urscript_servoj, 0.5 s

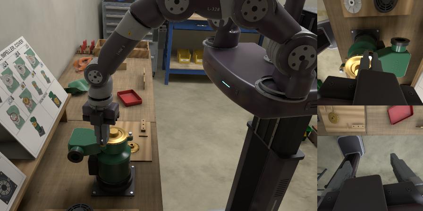R joints 43 3 22 126 0 30 -43, 257 -374 391, 0 0 -100, 0 -100 0, 94. L joints -17 53 24 66 0 37 84, 519 47 221, 0 0 -100, 92 -39 0, 9. Torso joints 910. Base. Camera 531 716 732, -23 -83 -50, -97 23 6
servoj([0.7565, 0.0438, 0.3860, 2.1971, -0.0012, 0.5155, -0.7549]) # right
rq_move(0) # right
servoj([-0.2997, 0.9275, 0.4179, 1.1563, -0.0007, 0.6417, 1.4743]) # left
rq_move(231) # left
set_torso([0.910])
set_base([0.000, 0.000, 0.0000])

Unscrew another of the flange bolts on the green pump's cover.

servoj([-0.2994, 0.9267, 0.4157, 1.1528, 0.0038, 0.6530, 2.2957]) # left
rq_move(255) # left
set_base([0.000, 0.000, -0.0001])
